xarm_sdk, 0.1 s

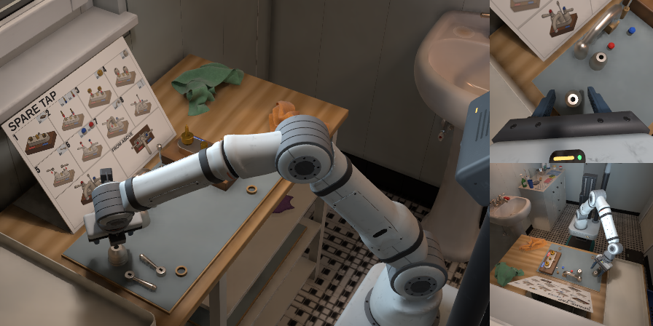R 645 263 84, 38 -29 -88, -60 -80 0, 63. Base. Camera -123 968 1215, 39 -63 -67, -84 -54 1
arm.set_servo_cartesian([645.4, 262.7, 83.6, 179.9, -28.2, -37.2])
arm.set_gripper_position(487)
base.move(0.0, 0.0, 0.0)

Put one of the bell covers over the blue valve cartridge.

arm.set_servo_cartesian([641.4, 263.8, 83.3, 179.8, -27.7, -36.0])
base.move(-0.1, 0.0, 0.0)
